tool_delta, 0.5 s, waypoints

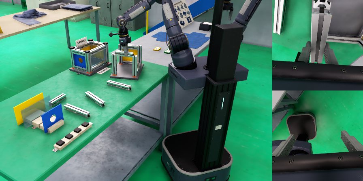R 662 537 2084, 0 100 0, 95 0 30, 110. L -68 697 1789, 14 99 -3, 18 0 98, 30. Base. Camera 888, 0 49 87, 100 0 0

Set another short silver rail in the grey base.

R500500500 L516500587500492500490 B500500500
